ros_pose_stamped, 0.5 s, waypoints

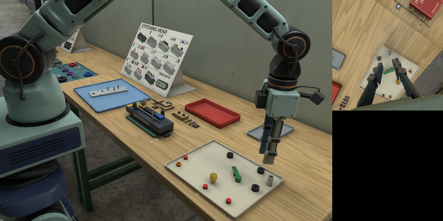R 476 -374 103, -1 0 -100, -68 -74 0, 34. Base. Camera -107 -693 522, 55 71 -45, 79 -61 1
pose: {position: {x: 0.4762, y: -0.3740, z: 0.1028}, orientation: {x: -0.931, y: 0.364, z: 0.003, w: 0.001}}
gripper: {position: 0.0340}
base: {forward: 0.0000, left: 0.0000, turn_left: 0.000}

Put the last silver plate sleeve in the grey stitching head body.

pose: {position: {x: 0.4765, y: -0.3942, z: 0.0654}, orientation: {x: -0.926, y: 0.378, z: -0.001, w: 0.001}}
base: {forward: -0.0001, left: -0.0001, turn_left: 0.000}
